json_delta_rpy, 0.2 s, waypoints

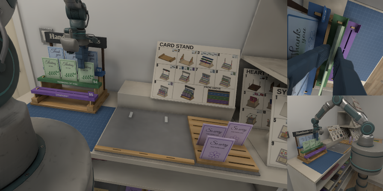R 644 -103 216, -1 0 -100, -93 37 1, 13. Base. Camera -216 -193 478, 86 -25 -45, -24 -97 8

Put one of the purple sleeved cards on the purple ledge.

{"arm": {"position": {"x": 0.0, "y": 0.0, "z": 40.0}, "rotation": {"roll": -0.1, "pitch": -0.3, "yaw": 0.0}}, "base": {"forward": 0.0, "left": -0.4, "turn_left": 0.0}}
